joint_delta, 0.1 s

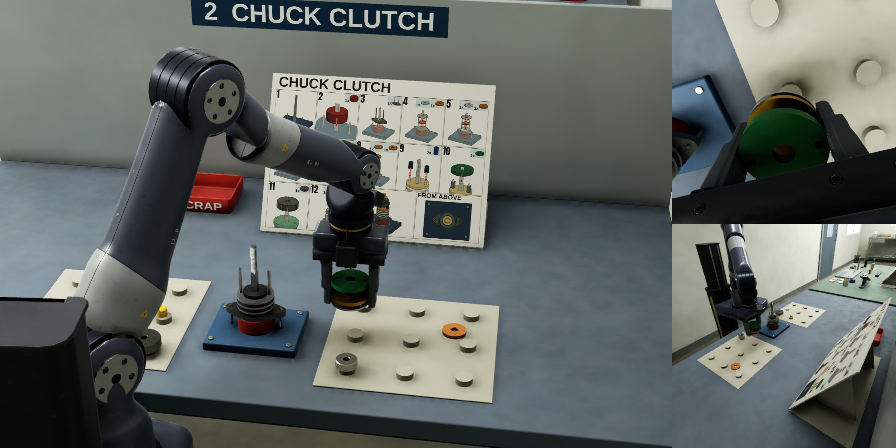R joints 42 38 83 0 60 -36, 411 -316 79, 0 0 -100, -11 -99 0, 59. Torso joints 491. Base. Camera -1091 -385 1012, 88 5 -47, 6 -100 0

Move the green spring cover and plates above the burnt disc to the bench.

R507537503499459493490 B500500500
